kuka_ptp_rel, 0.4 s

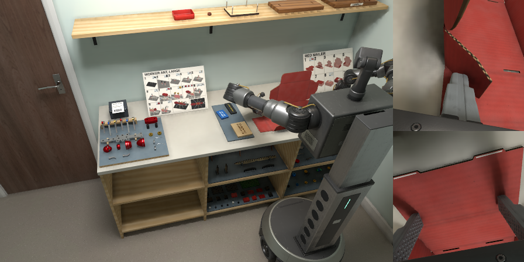R joints 93 50 -121 105 -46 6 56, 482 -290 817, 1 33 -94, -100 3 0, 100. L joints 86 32 -125 83 -7 36 -120, 550 103 841, -11 -81 -57, -99 14 0, 0. Torso joints 712. Base. Camera -801 983 2037, 72 -20 -66, -27 -96 0

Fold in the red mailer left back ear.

R: GRIP(100.1)
L: PTP_REL {A1 -0.62, A2 2.98, A3 2.25, A4 9.82, A5 0.67, A6 -13.69, A7 4.68}
L: GRIP(0.4)
